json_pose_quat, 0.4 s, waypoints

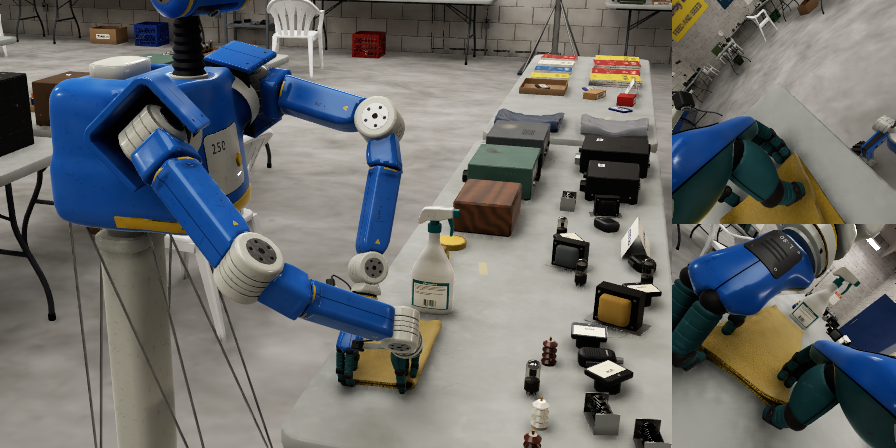R 538 -51 759, -1 14 -99, -3 99 14, 40, tips 15 19 125, 21 74 125, 4 74 126. L 421 -60 757, -1 12 -99, -3 99 12, 40, tips 15 -19 124, 21 -74 125, 4 -74 125. Base. Camera 909 -1641 1670, -29 90 -33, 95 31 0
{"right": {"position": [0.538, -0.051, 0.759], "rotation": [0.002, 0.014, -0.997, -0.072], "gripper": 0.040, "thumb": [0.015, 0.019, 0.125], "index": [0.021, 0.074, 0.125], "middle": [0.004, 0.074, 0.126]}, "left": {"position": [0.421, -0.060, 0.757], "rotation": [0.002, 0.016, -0.998, -0.062], "gripper": 0.040, "thumb": [0.015, -0.019, 0.124], "index": [0.021, -0.074, 0.125], "middle": [0.004, -0.074, 0.125]}, "base": [0.000, 0.000, 0.000]}

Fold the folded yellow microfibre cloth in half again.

{"right": {"position": [0.537, -0.049, 0.755], "rotation": [0.002, 0.014, -0.997, -0.073], "gripper": 0.029, "thumb": [0.016, 0.029, 0.123], "index": [0.021, 0.070, 0.125], "middle": [0.004, 0.070, 0.124]}, "left": {"position": [0.421, -0.056, 0.753], "rotation": [0.002, 0.016, -0.998, -0.064], "gripper": 0.025, "thumb": [0.016, -0.032, 0.122], "index": [0.021, -0.067, 0.124], "middle": [0.004, -0.070, 0.124]}}
